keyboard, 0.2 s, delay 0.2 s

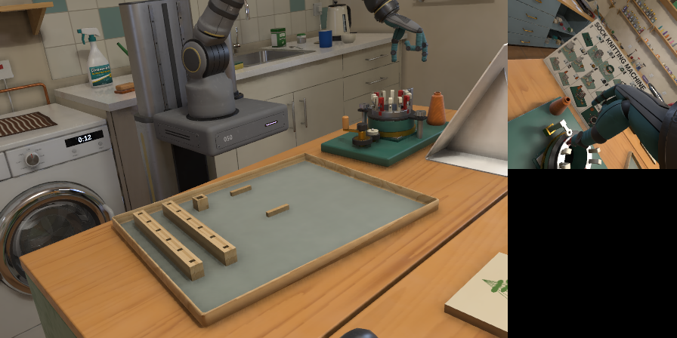R 382 196 1205, 1 100 0, 83 -1 -55, 43, tips 12 2 105, 13 77 106, 6 36 62. Base. Camera 1264, -3 36 93, 100 9 0

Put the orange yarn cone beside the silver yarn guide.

> a5 f2 w1 z5
